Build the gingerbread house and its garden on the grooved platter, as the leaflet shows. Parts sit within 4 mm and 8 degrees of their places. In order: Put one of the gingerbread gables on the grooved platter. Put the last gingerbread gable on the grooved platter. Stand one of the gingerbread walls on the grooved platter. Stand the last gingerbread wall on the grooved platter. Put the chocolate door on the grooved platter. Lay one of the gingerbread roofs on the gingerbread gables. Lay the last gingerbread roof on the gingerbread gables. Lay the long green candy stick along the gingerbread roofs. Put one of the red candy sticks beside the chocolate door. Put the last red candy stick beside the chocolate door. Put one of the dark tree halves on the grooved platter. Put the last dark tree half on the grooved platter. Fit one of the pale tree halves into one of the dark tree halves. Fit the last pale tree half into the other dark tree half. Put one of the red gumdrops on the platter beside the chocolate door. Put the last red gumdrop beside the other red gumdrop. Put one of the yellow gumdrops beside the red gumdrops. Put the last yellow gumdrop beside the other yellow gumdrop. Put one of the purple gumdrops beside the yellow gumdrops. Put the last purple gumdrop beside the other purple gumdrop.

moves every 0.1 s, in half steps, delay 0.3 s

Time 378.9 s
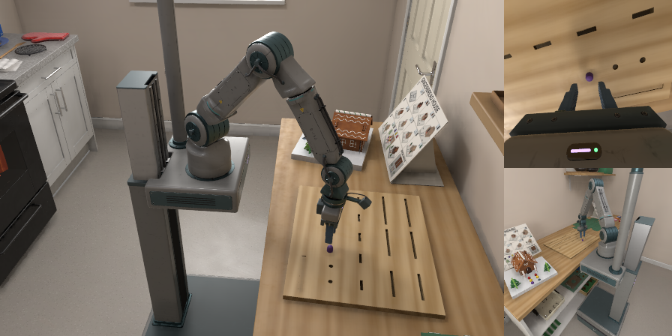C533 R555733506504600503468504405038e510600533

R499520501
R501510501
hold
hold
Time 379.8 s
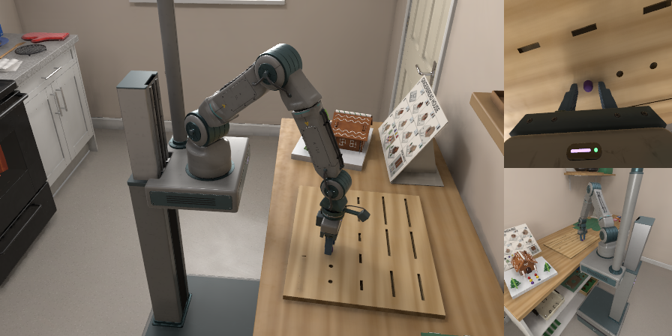C533 R555741506504600503468504405038e515606529

R500500500500500500497
R500500500
R500500500500500500497
hold
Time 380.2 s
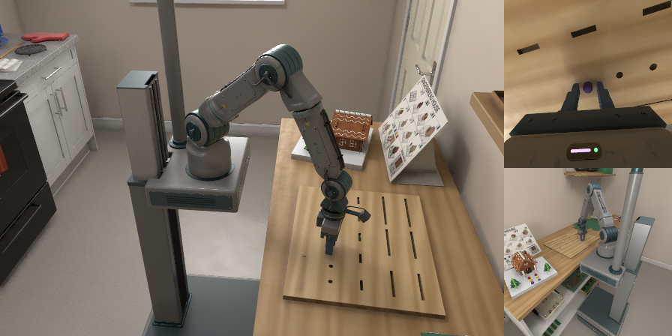C533 R556742506504600503468504405029e515607529

R500500500500500500497
hold
R500500500500500500497
hold
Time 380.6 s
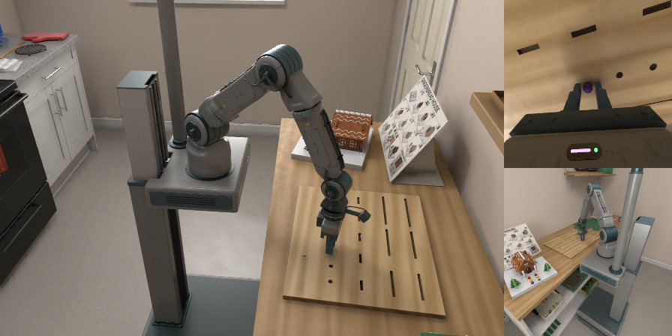C533 R555742506504600503468504405023e515607529

R500500500500500500497
hold
R500500500500500500497
hold
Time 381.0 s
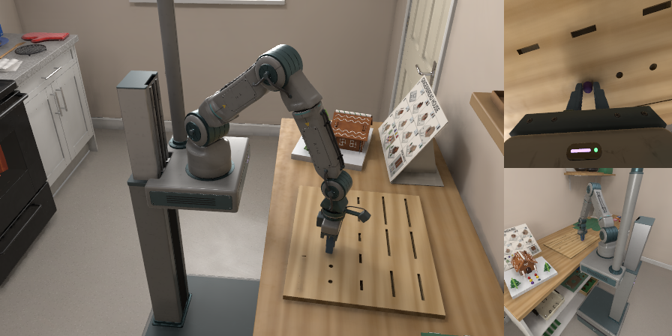C533 R555742506504600503468504405018e515607529

R500498500
R500492500
R500484500
R499470499
R499458501
R497452511
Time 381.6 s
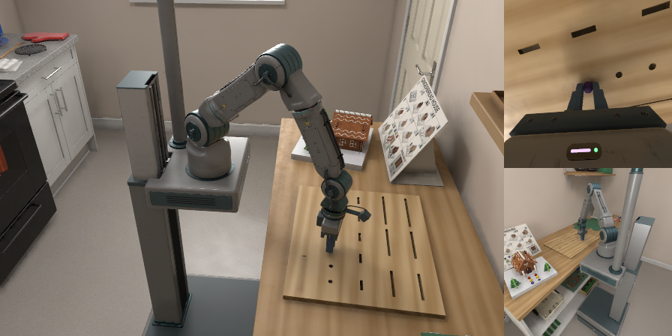C533 R556741506504600503468504405017e515607529

R497454525
R495466555
R493480585
R489488603
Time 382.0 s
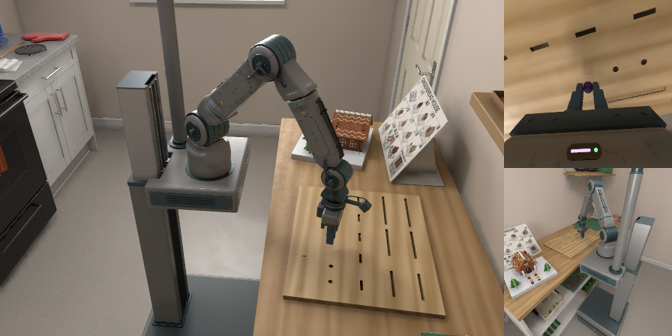C533 R555732507504600503468504405017e511602532

R488488607
R489486603
R493486602
R495486603
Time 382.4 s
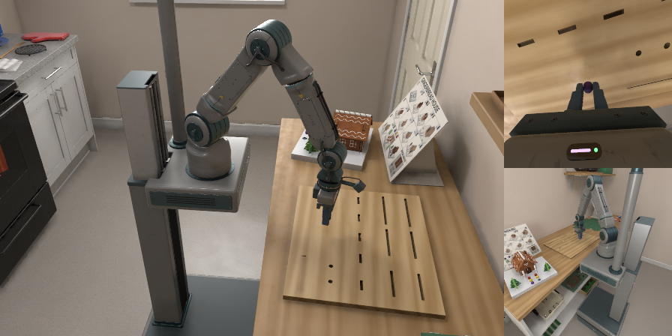C533 R553728525504600502468504405017e509595542

R492488606
R490490607
R489492606
R489490606
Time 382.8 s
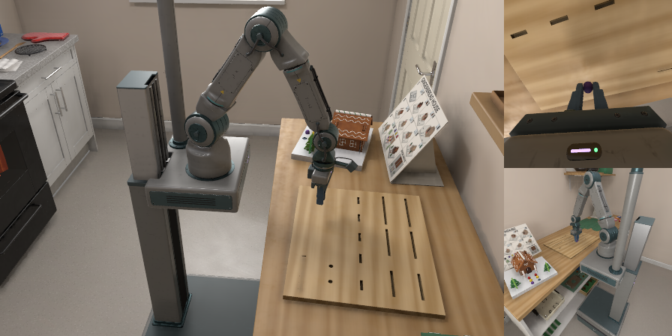C533 R551725546504600502468504405017e508590555

R489486606
R489484606e485490545
R488484605
R488486602501500501500
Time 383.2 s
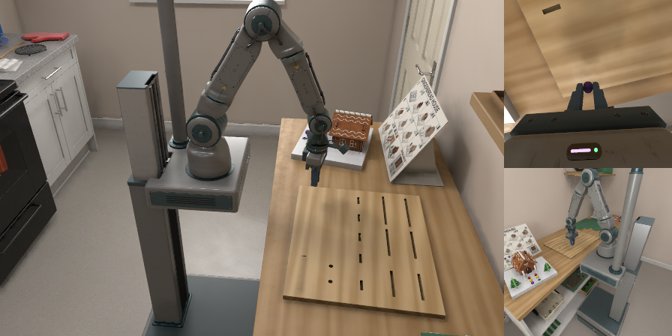C533 R549723568504600502468504405017e506587567

R489490603
R492490606
R493488607
R493486607
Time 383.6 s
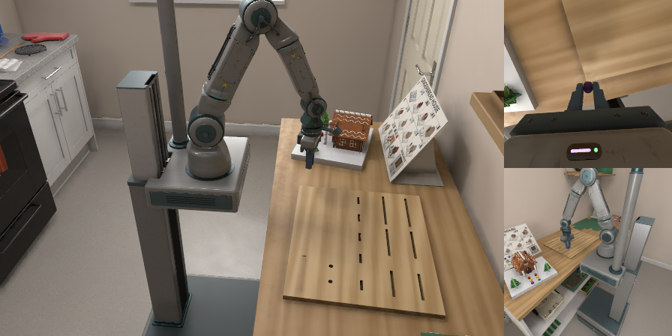C533 R546720590504600503468504405017e502585577

R492488609
R493490610
R490492610
R490490607
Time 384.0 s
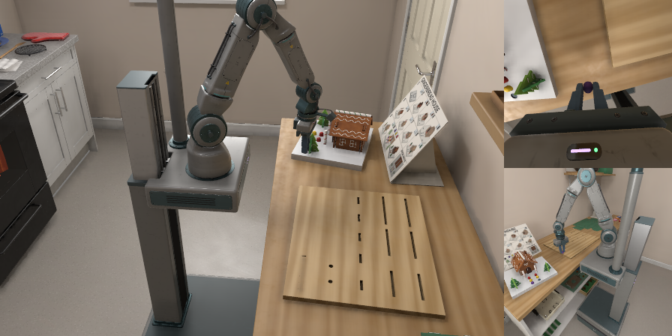C533 R544718612503600503468504405017e501585586

R492490606
R498492600
R506494598
R517498595
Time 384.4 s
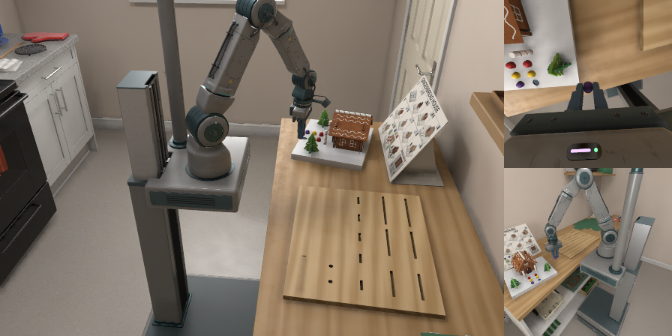C533 R542716635503600502468503405017e501587596

R529502595
R537508592
R539516588
R530542563
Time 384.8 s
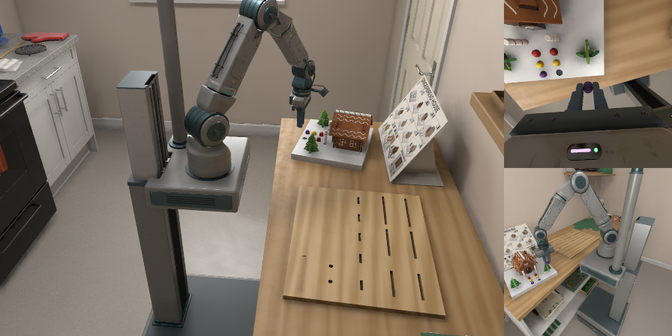C533 R544715655503600503468503405017e503592607

R519568534
R508578514
R501570507
R499556504e521532519
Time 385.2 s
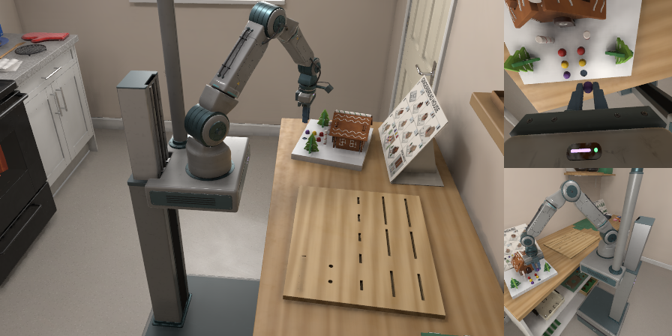C533 R550721671503600502468503405017e510601618

R500544503
R500532503
R499520501
hold
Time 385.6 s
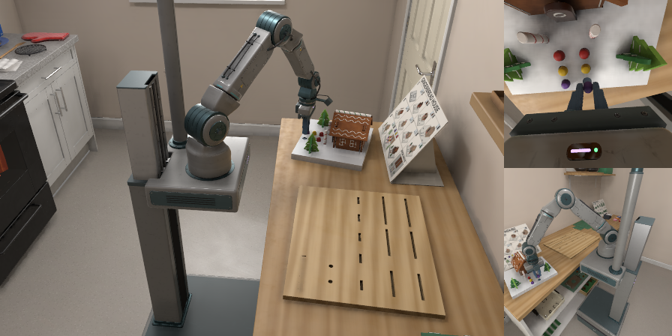C533 R551735673503600503468504405017e515610624

hold
hold
R500500500
hold
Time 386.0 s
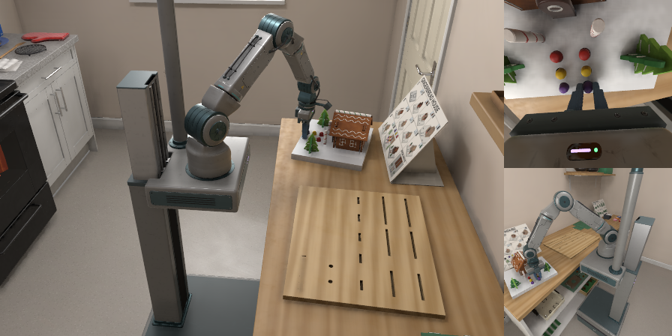C533 R551738673503600503468504405017e517613625

hold
R499500501
R497502503
R497504503
R499504501
R500504500
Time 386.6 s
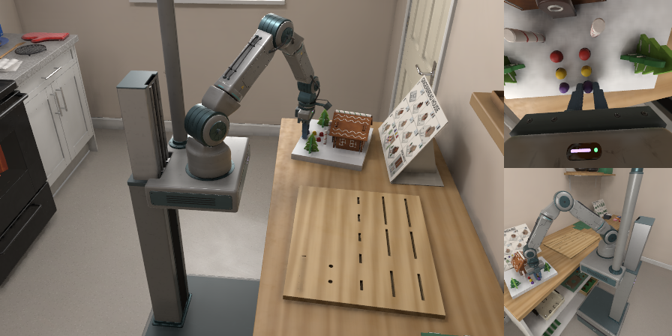C533 R551738673503600503468504405017e516613626

hold
R500504500
hold
R500502500
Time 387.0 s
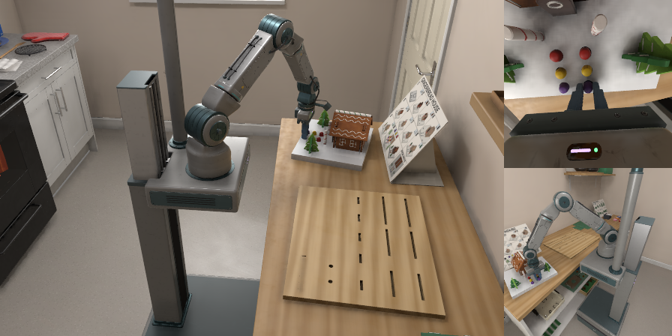C533 R550739673503600503468504405017e517613626

R500500500
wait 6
R503500497
hold
hold
R500500497
R500502497
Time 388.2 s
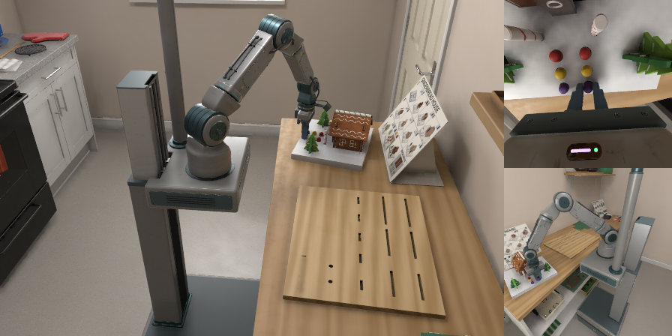C533 R551740673503600503468504405017e517614626

hold
R500504500
hold
R500502500
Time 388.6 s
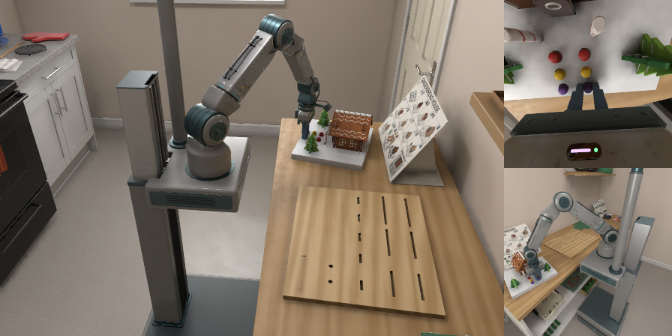C533 R551740673503600503468504405017e517614626

R499502499
R500504497
hold
R500500500
